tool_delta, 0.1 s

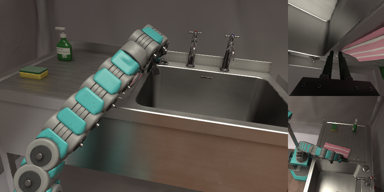R 30 344 1011, -11 71 70, -98 4 -19, 16. Camera 1259, 3 43 90, 100 -7 0

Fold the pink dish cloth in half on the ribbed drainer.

R490494488502495507524
